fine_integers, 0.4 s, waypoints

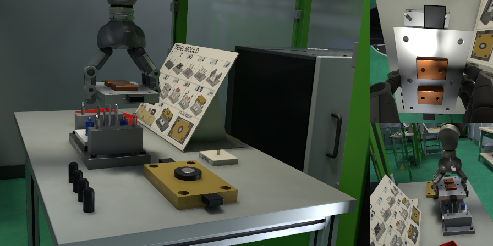R 510 -213 160, 0 0 -100, 99 -17 1, 118, tips 0 -73 176, 30 68 178, 0 68 178, -30 68 178. Camera 41 -1190 340, 55 81 -22, 83 -55 5
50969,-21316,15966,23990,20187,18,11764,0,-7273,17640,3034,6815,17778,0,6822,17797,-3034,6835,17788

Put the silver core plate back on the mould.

50008,-15938,14756,24024,20249,27,10313,0,-3764,17668,3034,4501,17793,0,4588,17812,-3034,4614,17805
